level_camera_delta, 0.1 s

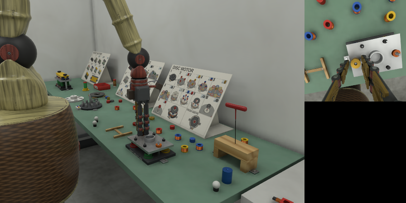R -51 373 907, 0 100 0, 39 0 -92, 37. Base. Camera 449, 0 28 96, 100 1 0

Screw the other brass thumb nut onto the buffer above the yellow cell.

R500498500500482500500 B500500500
